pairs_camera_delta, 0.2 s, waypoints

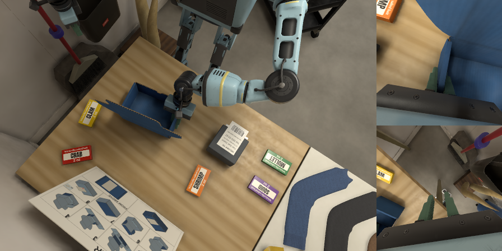R -417 -363 903, -5 28 96, -42 -87 24, 26. L -55 -4 978, -24 68 69, -92 -39 7, 10. Base. Camera 1766, 4 -28 -96

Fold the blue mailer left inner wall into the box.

R: position x=-1 y=+1 z=+0 | L: position x=-1 y=+4 z=+13 rotation rx=-0.1 ry=+0.0 rz=+0.0 grip=-2 | base forward=+0 left=+0 turn_left=+0.0
